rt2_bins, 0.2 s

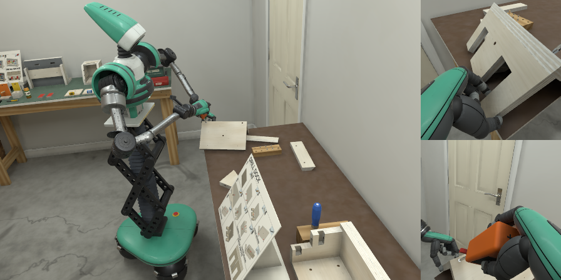R 357 39 239, -4 70 -71, 74 50 45, 35, tips 7 18 123, 23 67 125, 6 70 125, -10 43 55, -22 42 51. L 349 227 29, 0 -57 -82, -100 1 -1, 20, tips 13 -23 124, 14 -72 125, 6 -45 63, -10 -43 56, -22 -42 51. Base. Camera 714 -1606 971, -17 86 -48, 99 15 -8

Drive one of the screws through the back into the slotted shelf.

0 127 129 128 128 128 128 202 130 129 128 128 128 128 128 128 128 128 128 128 128 128 128 128 128 128 128 128 128 242 128 128 128 128 128 128 128 128 128 128 128 128 128 128 128 128 128 128
